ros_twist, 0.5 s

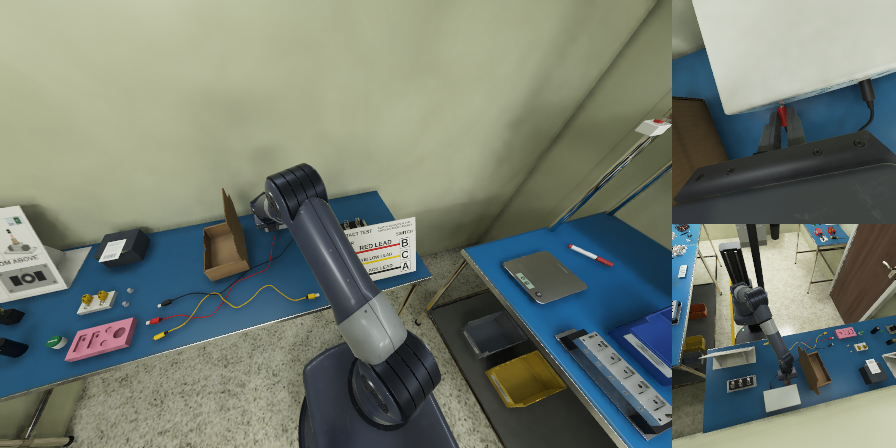R 685 186 45, 41 -1 -91, -2 -100 0, 11. Base. Camera 17 131 737, 65 -20 -73, -30 -95 0

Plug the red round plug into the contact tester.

twist: {linear: {x: 0.015, y: 0.001, z: 0.001}, angular: {x: 0.01, y: 0.00, z: 0.00}}
gripper: {position: 0.000}
cmd_vel: {linear: {x: -0.001, y: 0.000}, angular: {z: 0.001}}
